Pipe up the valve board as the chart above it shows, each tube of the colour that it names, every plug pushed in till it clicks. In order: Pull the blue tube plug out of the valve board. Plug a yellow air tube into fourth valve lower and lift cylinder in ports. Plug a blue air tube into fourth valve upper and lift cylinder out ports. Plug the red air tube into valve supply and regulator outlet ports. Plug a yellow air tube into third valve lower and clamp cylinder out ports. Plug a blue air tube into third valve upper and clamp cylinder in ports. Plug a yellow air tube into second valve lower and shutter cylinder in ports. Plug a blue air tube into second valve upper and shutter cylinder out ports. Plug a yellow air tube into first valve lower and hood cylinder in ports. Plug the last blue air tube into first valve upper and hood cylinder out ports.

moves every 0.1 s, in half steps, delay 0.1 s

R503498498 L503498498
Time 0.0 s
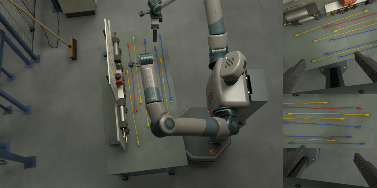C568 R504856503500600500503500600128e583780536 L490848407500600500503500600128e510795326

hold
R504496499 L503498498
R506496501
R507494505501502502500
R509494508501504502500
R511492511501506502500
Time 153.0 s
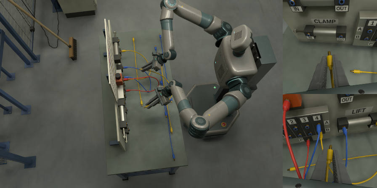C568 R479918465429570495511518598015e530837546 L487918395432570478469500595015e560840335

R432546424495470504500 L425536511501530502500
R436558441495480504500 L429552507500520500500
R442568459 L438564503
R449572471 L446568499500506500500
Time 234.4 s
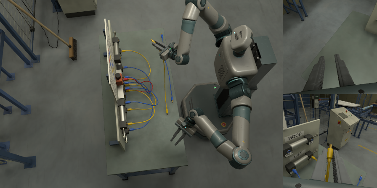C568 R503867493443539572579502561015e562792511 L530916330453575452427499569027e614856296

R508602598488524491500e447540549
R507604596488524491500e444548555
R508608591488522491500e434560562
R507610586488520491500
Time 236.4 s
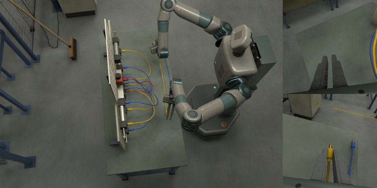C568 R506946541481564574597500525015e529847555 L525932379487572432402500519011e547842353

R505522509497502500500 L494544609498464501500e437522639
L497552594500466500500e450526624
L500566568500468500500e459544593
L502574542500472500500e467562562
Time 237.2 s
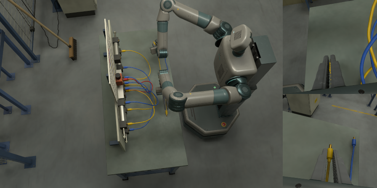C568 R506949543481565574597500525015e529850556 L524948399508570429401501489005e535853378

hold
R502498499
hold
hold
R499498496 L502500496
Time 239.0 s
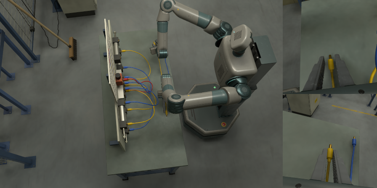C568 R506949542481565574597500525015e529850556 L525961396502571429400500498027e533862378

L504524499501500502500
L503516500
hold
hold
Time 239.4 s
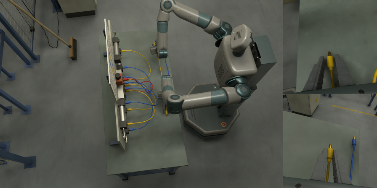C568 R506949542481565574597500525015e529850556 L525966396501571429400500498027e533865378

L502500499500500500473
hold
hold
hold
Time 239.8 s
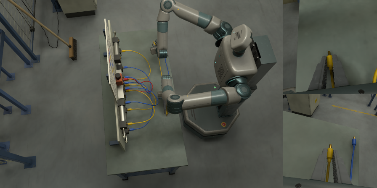C568 R506949542481565574597500524015e529850556 L525966396501571429400500498015e533865378

R502498499
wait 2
R501496494500492500500 L498466504501510502500
R500494487500482500500 L496432508502518503500
R499482483500474500500 L496404514504526505500
R499466483501470502500 L497398515504530505500e519416492
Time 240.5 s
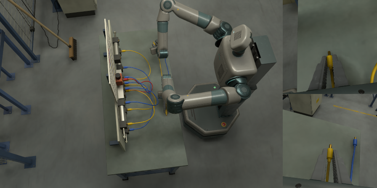C568 R505949541479565573596500528015e529850556 L524962397498571430400499502014e533862378

R498436484501468502500 L495404517502532503500e522416495
R496410485500466500500 L492412516502536503500
R496386488500464500500 L491420517502538503500
R496372488500462500500e566406545 L492422519502540506500
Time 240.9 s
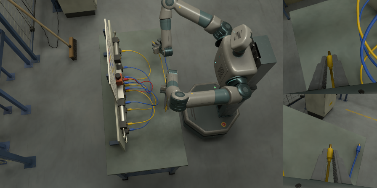C568 R505941539465565568589500545015e532842558 L523946400483572433402497521014e537847377

R496364488501460502500e576404547 L492424519502542506500
R496362488503460500500e583414557 L493424521505542506500
R496364485503460500500e582448578 L493426521504542505500
R493366485501460502500 L490428520504542505500
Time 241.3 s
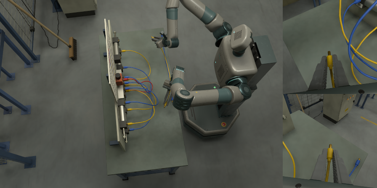C568 R504919537451565558576500564014e545826567 L521933403466573440410493544014e542836374

R484376487501460502500 L479434522502542506500
R472388484501460502500 L466442522505542506500
R453408479501458502500e555512566 L445458523505544506500
R436428474501456502500e535532561 L423470522505546506500
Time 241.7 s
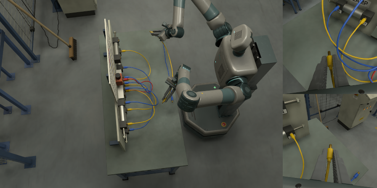C568 R501898535439565545559500580014e559821580 L518922407450573452424490564014e548827368

R422442472501454502500 L409482523505546506500
R415452473501454502500 L400486525505548506500e517514441
R412454472500454503500 L400488525505548506500e517520441
R414456471500454503500 L400490525505548509500e515524442
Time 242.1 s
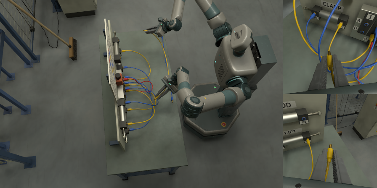C568 R489888531429565529537499593014e565825589 L504919411438572469443486581014e551828359

R415458470500454503500 L400492525506548508500e513532442
R415466470500454503500 L400500525506548508500e509538447
R415484470500456503500 L401512527505546506500
R416506472498460501500 L404528527505542506500
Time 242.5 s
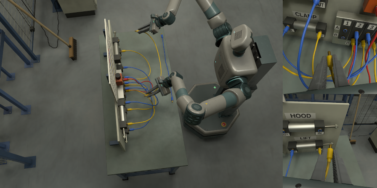C568 R474881526424564509512500599014e567829593 L487918416430570489467482593014e554831350

R423530477500468500500 L413544522504532505500
R431550483500478500500 L424560519504522505500
R439564487e459530484 L436568515502514503500
R449570490e458530482 L444572513
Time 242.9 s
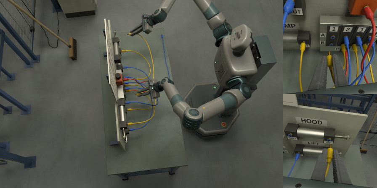C568 R461885522424565495492500600014e563835594 L471924420427569505487480597015e551840347

R458568492498498501500e461526480 L455568510
R468560495 L465560510
R481540495 L479540506
hold
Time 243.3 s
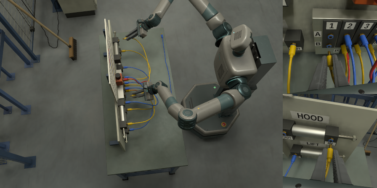C568 R452896521424564492490500600014e557839591 L462935422427568507490479597015e546850350

R500504497
hold
hold
hold
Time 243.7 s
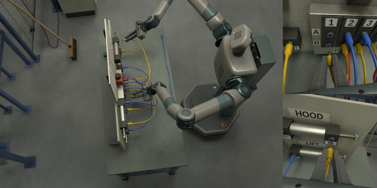C568 R451899521424564492490500600014e556840591 L461938423427568507490479597015e545852351

hold
hold
hold
hold
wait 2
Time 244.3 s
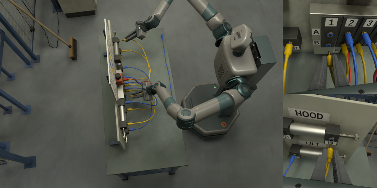C568 R451899521424564492490500600014e556840591 L461938423427568507490479597015e545852351

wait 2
R494498499502498499500 L493498498
R488498497502498496500 L482498496
R482498496 L479500496e492498516
R483498495 L482500496e493500513
R485496497 L485498497
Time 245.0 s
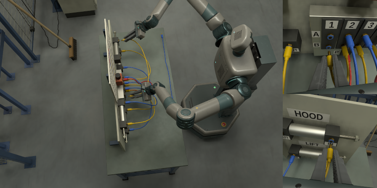C568 R449899521425565492489500599014e555840589 L459938423427568507490479597015e544852351

R488496497 L485498497
R485496497 L485498497
R486498496 L485498497
R489498496 L490498497
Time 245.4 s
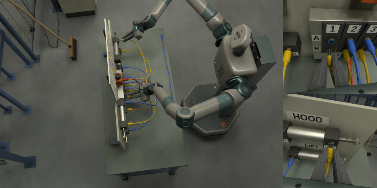C568 R446899520425566492489500599014e554839588 L455938422427568507490479597015e544852353

hold
L495498497
hold
hold
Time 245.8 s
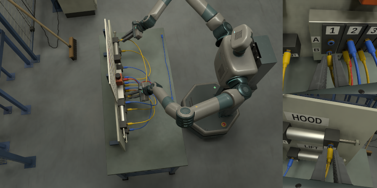C568 R445899520425566492489500599014e553839587 L455938422427568508490479597015e543852353

hold
R492498496 L489498496
R482498496 L479498496
R475498494 L473498495
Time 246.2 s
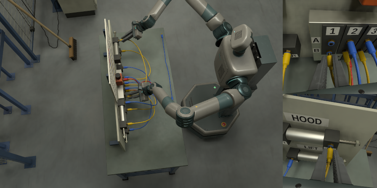C568 R444899520425566492489500599014e552839587 L454938422427568508490479597015e543852353

R472498494 L473498495
R473498495 L473498495
hold
R482498496
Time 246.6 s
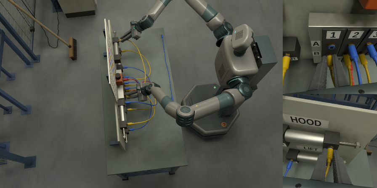C568 R443899520426567493490500599014e551839585 L452938422428569508490479597015e543852355

hold
hold
R493498498 L492498496
R503498498 L500498497
R506498498
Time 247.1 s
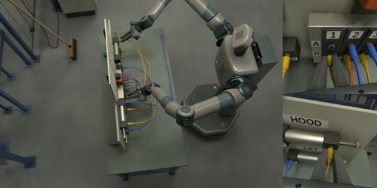C568 R443899520426567492490500599014e551839584 L452938422428569508490479597015e543852355

R506498498500500503510 L500498497500498503510
R503498498500500503509 L500498497500498503509
hold
hold
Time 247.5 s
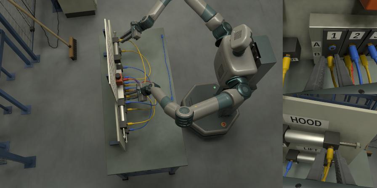C568 R442899520425566492490500599023e551840586 L451938422427568507490479597023e543852354

R510492500 L509492498
R527476502 L525478496
R548458503 L545458493
R565440505500502500500e538470519 L564438490500498500500e527450479
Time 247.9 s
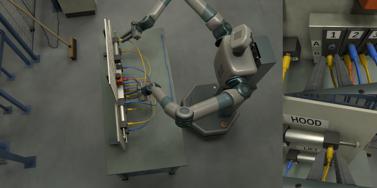C568 R444898520425565492490500599023e552840587 L452937422427568507490479597024e543852353

R576428506500506500500 L575426492500496500500
R581422510500510500500 L579418491499492498500
R584424513500514497500 L581418490498486497500
R583444521500522497500 L582432491498480497500
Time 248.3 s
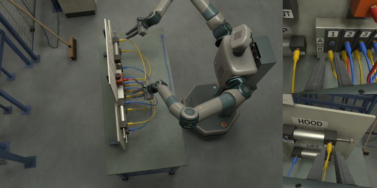C568 R457886522424565495493500600023e562833592 L465925420427568505487479597024e550840349

R579472529499528498500 L582452494496474498500e511446524
R575508540499536498500 L580480498495468497500e494460548
R571538551499542498500 L575500502493464498503e481472566
R567560559498546497500 L573516506493460498500
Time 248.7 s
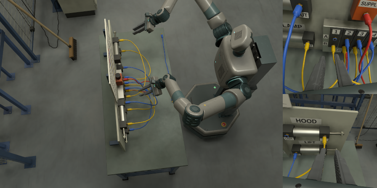C568 R470882527425565507509501600023e566831594 L478917420428569493473481594026e551832354

R567570562498548497500e485526504 L573524506493458498500
R568574561499548498500e478536505 L576526506492458496500
R570574560499548498503e477532500 L576526506492458496500
R570572557499548498500 L579526507493458495500
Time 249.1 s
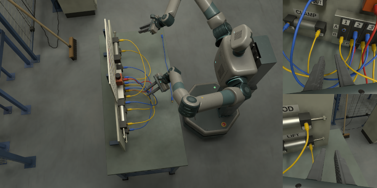C568 R479892536429566523533502595023e565834595 L489921421432569476454485587027e547831364

R570572557499548498500 L579526507495458497503
R573572557499548498500 L579526507495458497500
R571574558499548498500 L579526507493458498500
R571574558499548498500 L580526508492458496500
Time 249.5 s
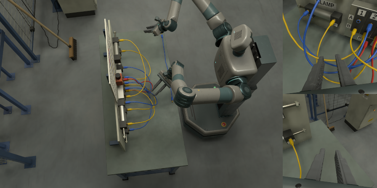C568 R491905546438567541557503582026e562839595 L502925422441569458434488574030e542833378

R573572557499546498500e479528496 L580524508492458496500
R573572557498546497500 L579524509493458498500e486516582
R575572556498546497500 L580526508495460497503e497500589
R575572556498548497500 L580524508493460498500e498500585
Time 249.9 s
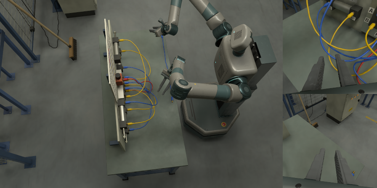C568 R502918556451568555577503564026e559844595 L514930424454568443418492557030e538837392

R573572554499548498500 L581524510495458497500e497514574
R570574550499546498500 L577530511495458497500
R565578543499544498500 L570538508495460497500
R549584533499540498500 L555554505495466497500
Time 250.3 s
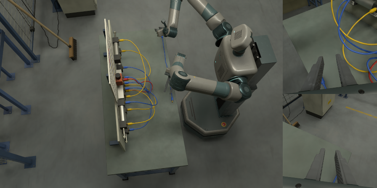C568 R514930566469570565591503541026e558851597 L527934426470567432407495536033e538838405

R536590523499536498500 L540570502495470497500
R523598513499532498500e460550475 L523586500496474498500
R514596504499526498500 L513590497496476498500
R507570499499518498500 L508568497
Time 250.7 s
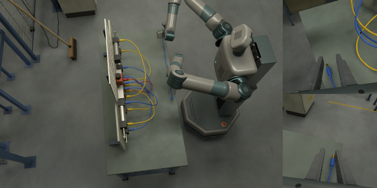C568 R520945571484570569598503520026e554860596 L535945427485565425402498518033e535849411

L506538498500492500500
hold
L504500499
hold
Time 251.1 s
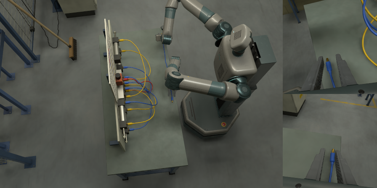C568 R521954571490571570599502512026e550864593 L535954427490564424401498511033e533856413

hold
R506514508 L504518492502506499500
R514532517502498499500 L507534487500512497500
R517542522500498497500 L509546483500514497500
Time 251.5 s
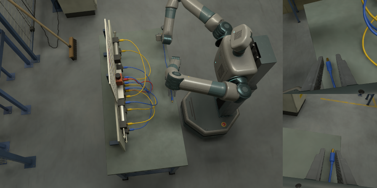C568 R521956572490571570599502512026e551865594 L536955426490564424401499513033e533858413

R515540519500498497500 L509542485500512497500
R510534510 L505536491502508499500
R507528505 L503530495
R504524499 L502526496
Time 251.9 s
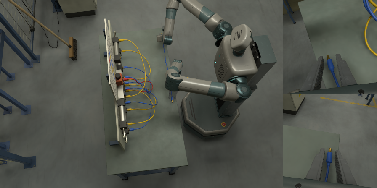C568 R523962575491571570599500513026e551868595 L536962424486564425402500519033e532862413

R503522498 L503524498
R502514499 L502516499
R502506499
hold
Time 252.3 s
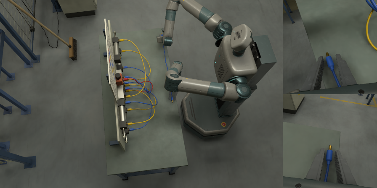C568 R523966575491571570599500513027e550871594 L536966424485565425402500519032e532865414

R502500499500500500474 L502500499500500500468
hold
hold
hold
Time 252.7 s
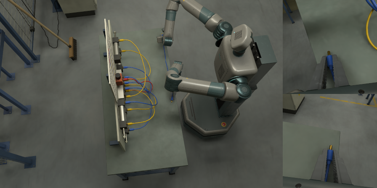C568 R524966575491571570599500513015e550871594 L537966424485564425402500519015e532865414

hold
hold
R500466490500490500500 L499466506501508502500
R498432481500480500500 L497432512502516503500
R499400473500474500500e521444511 L496404518502522503500
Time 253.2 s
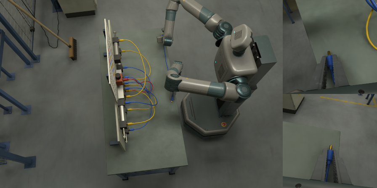C568 R523965574490571570599500514015e550870594 L536965425485565425402500520015e532865414

R502386468501470502500e523436510 L498400517502524503500e519410498
R501382459501468502500e520434502 L497406512502526503500
R494380451501464502500e518432496 L494416505504528505500
R484378441502464499500 L494424499504530505500
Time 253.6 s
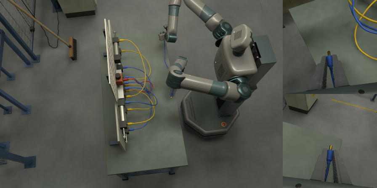C568 R523948569478571567595501531015e555860597 L535950428473566429406498534015e535850413

R473374437502462499500 L495428497504532505500
R465372433503462500500 L495430497504532505500
R461372434501460502500 L496430495504532505500
R462372433501460502500e524426489 L498432497504532505500
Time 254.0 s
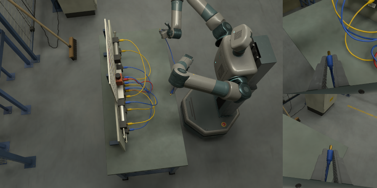C568 R519928560464571561586500551015e557848595 L534937428459566437414494550015e538838409

R470374432501460502500e528428491 L496432498504532505500
R478378430501460502500e531430491 L493434498504532505500
R486384430500460500500e532440492 L485436494504532505500
R489400427500460500500e528448491 L467444493504532505500
